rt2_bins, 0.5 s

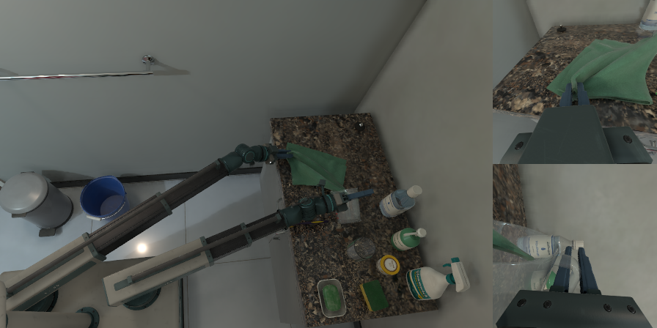R 272 -1016 1036, 13 -98 13, -10 12 99, 12. L 526 -789 894, 17 -87 -47, -98 -20 1, 9. Camera -75 -443 2075, 43 -12 -90, -12 -99 7

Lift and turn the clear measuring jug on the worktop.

0 133 128 128 124 158 123 255 128 128 128 128 128 128 242
